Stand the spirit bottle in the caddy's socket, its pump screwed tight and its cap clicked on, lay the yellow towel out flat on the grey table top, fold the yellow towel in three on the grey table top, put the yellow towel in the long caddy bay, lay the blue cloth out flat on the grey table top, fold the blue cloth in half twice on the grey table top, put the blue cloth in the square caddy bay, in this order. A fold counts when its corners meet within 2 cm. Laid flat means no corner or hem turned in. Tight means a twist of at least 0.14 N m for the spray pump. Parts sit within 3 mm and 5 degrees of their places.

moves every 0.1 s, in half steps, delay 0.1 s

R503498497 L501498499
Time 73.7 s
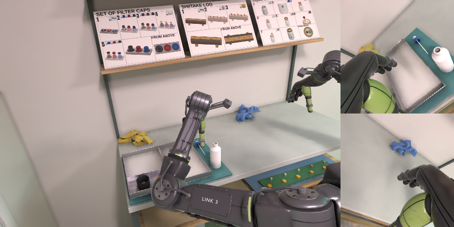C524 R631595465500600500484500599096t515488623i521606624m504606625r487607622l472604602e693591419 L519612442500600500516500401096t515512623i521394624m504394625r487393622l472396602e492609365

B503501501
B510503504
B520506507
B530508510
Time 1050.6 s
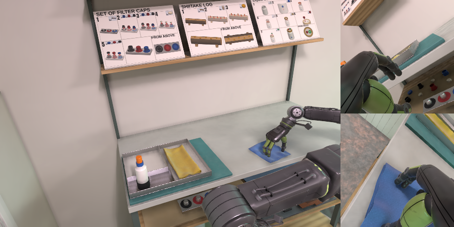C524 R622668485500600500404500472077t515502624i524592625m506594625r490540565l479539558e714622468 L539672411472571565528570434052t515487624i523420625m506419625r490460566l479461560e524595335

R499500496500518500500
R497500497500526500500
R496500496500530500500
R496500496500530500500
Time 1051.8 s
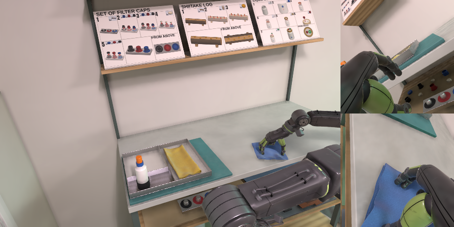C524 R618668484500600500406500533076t514501624i524592625m506594625r490540565l479539558e716624467 L539672411472571565528570434052t515487624i523420625m506419625r490460566l479461560e524595335

R494500503500532500500
R496500504500532500500
R494500503500530500500
R494500503500530500500
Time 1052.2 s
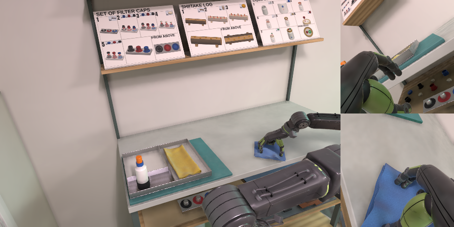C524 R616668485500600499416501554076t514501624i524592625m506594625r490540565l479539558e714626466 L539672411472571565528570434052t515487624i523420625m506419625r490460566l479461560e524595335

R494500506500532500500
R494500506500532500500
R496500507500532500500
R496500507501532499500
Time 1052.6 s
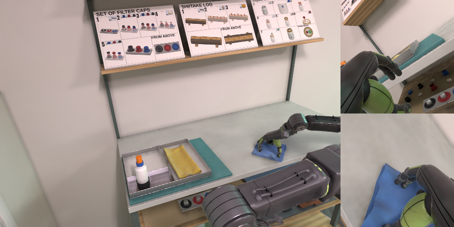C524 R615668486500600499431500572076t514501624i524592625m506594625r490540565l479539558e709628466 L539672411472571565528570434052t515487624i523420625m506419625r490460566l479461560e524595335

R496500507501532499500
R497502506500530500500
R497500506500530500500
R498500507500532500500
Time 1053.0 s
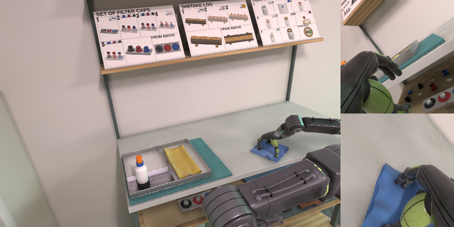C524 R613668487500600499449500586076t514501624i524592625m506594625r490540565l479539558e704630465 L539672411472571565528570434052t515487624i523420625m506419625r490460566l479461560e524595335

R497502508500532500500
R497500508501532499500
R498500510501532499500
R498500510500530500500
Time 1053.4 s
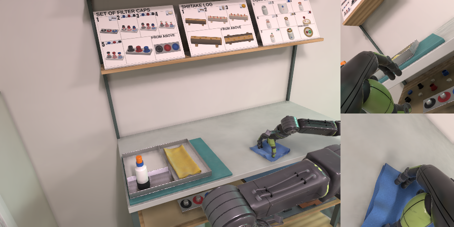C524 R612668489500600500471500596076t514501624i524592625m506594625r490540565l479539558e697632464 L539672411472571565528570434052t515487624i523420625m506419625r490460566l479461560e524595335

R500500508500530500500
R501500510500532500500
R501500510500532500500
R501500510501532499500
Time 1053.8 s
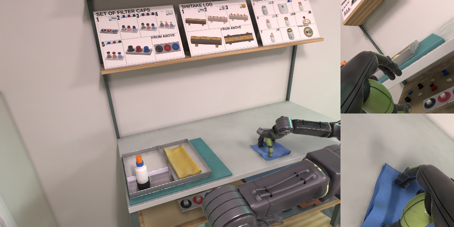C524 R612668491499600500494500600077t514501624i524592625m506593625r490540565l479539558e691633463 L539672411472571565528570434052t515487624i523420625m506419625r490460566l479461560e524595335

R501500510501530499500
R501500510500530500500
R503500509500526500500
R503500509500520500500
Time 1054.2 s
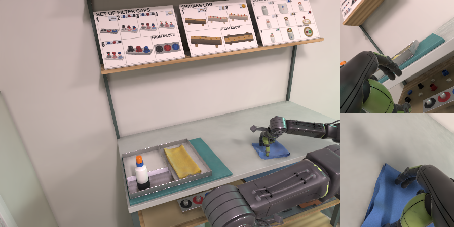C524 R612668494499600500516500599077t514501624i524592625m506593625r490540565l479539558e684633461 L539672411472571565528570434052t515487624i523420625m506419625r490460566l479461560e524595335

R501500504500512500500
R503500503500506500500
R503500500
hold
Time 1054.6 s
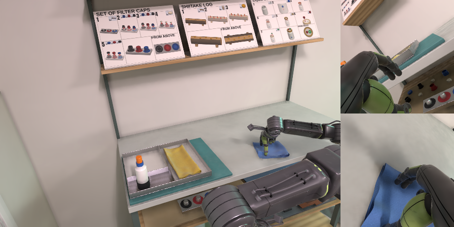C524 R612668494499600500524500597077t514501624i524592625m506593625r490540565l479539558e682633460 L539672411472571565528570434052t515487624i523420625m506419625r490460566l479461560e524595335

hold
R503500500500504500500
R503500500500508500500
R503500500500514500500
R503500500500522500500
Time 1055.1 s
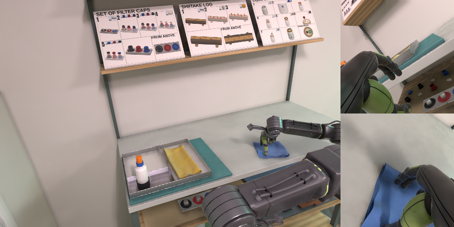C524 R612668495499600500527500596077t514501624i524592625m506593625r490540565l479539558e681633460 L539672411473571565528570434052t515487624i523420625m506419625r490460566l479461560e524595335

R504500499500526500500
R504500499500526500500
R506500500500526500500
R506500500500526500500
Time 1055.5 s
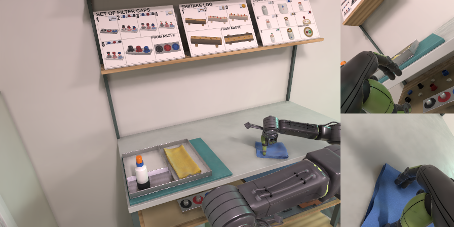C524 R612668495499600500544500590076t514502624i524592625m506594625r490540565l479539558e676633458 L539672411472571565528570434052t515487624i523420625m506419625r490460566l479461560e524595335

R506500500499526499500
R504500499499526499500
R506500500500526500500
R508500500500526500500
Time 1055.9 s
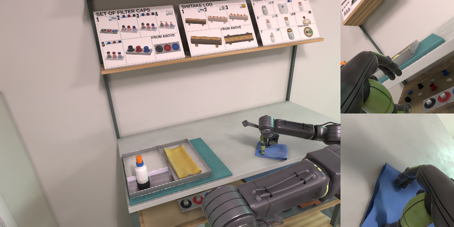C524 R613668495500600500560500580076t514502624i524592625m506594625r490540565l479539558e672631457 L539672411472571565528570434052t515487624i523420625m506419625r490460566l479461560e524595335

R508500500500528500500
R508500500500528500500
R507500499500526500500
R508498500500526500500
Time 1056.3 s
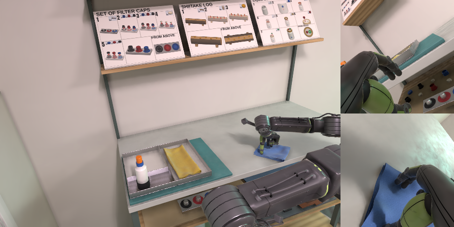C524 R614668495499600500575500566077t514501624i524592625m506594625r490540565l479539558e670622461 L539672411472571565528570434052t515487624i523420625m506419625r490460566l479461560e524595335

R510498499500526500500
R510500496499526499500
R510500490499526499500
R511498489500526500500
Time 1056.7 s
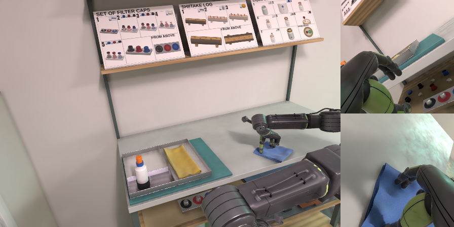C524 R616668495500600500586500550077t514501624i524592625m506594625r490540565l479539558e667616462 L539672411472571565528570434052t515487624i523420625m506419625r490460566l479461560e524595335

R513500487500526500500
R513500487500526500500
R513498485500526500500
R516500479500526500500
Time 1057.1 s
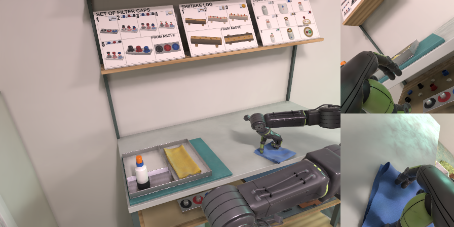C524 R617668492500600501595500532077t515501624i524592625m506594625r490540565l479539558e666611462 L539672411473571565528570434052t515487624i523420625m506419625r490460566l479461560e524595335

R516500479500522500500
R514498480499516499500
R509500486499510499500
R504500493
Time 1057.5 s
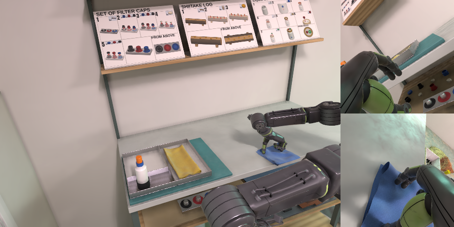C524 R620668488500600501599500516077t515501624i524592625m506594625r490540565l479539558e666608464 L539672411473571565528570434052t515487624i523420625m506419625r490460566l479461560e524595335

hold
hold
R503500497500500500500e496490499
hold
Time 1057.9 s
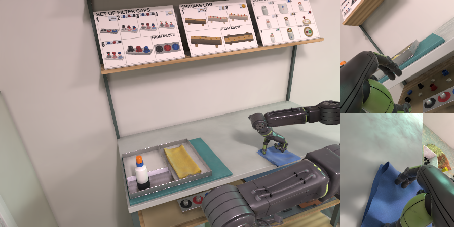C524 R620668488500600501599500514077t516501624i524592625m506594625r490540565l479539558e666607464 L539672411472571565528570434052t515487624i523420625m506419625r490460566l479461560e524595335

hold
R501500499
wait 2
R503496500
hold
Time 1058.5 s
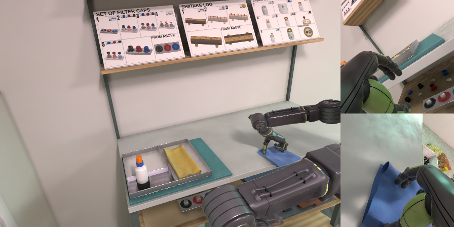C524 R620668488500600501599500514077t516501624i524592625m506594625r490540565l479539558e666606464 L539672411473571565528570434052t515487624i523420625m506419625r490460566l479461560e524595335

R500496500
R499494499t500493500i500506501m500505501r500500501l500500501
R499494499t500488499m500508501
R499496499t500494500i500505500m500504500r500500501
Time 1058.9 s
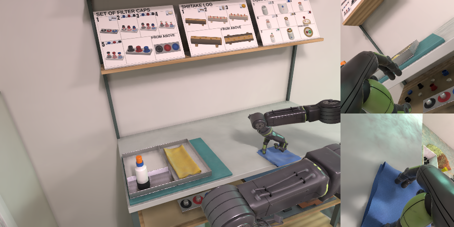C524 R620667488500600501599500514084t515498625i524596626m506597626r490540565l479539559e666606464 L539672411473571565528570434052t515487624i523420625m506419625r490460566l479461560e524595335

Rt500495499i500506499m500505499
R500498497m500504500
hold
R500496497
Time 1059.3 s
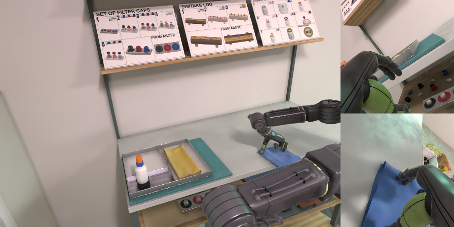C524 R619667488500600501599500514096t515491624i524604625m506603625r490540566l479539559e665606463 L539672411472571565528570434052t515487624i523420625m506419625r490460566l479461560e524595335

R501490499
R501484499e497484500
R504478499
R503474500e497476503
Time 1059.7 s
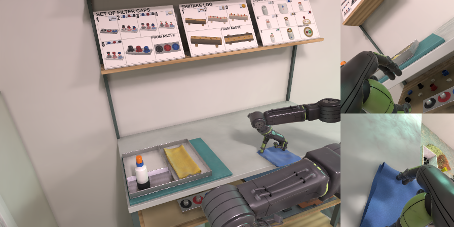C524 R619665487500600501599500514096t515490624i524604625m506604626r490540566l479539559e665604463 L539672411472571565527570434052t515487624i523420625m506419625r490460566l479461560e524595335

R503482500
hold
hold
hold
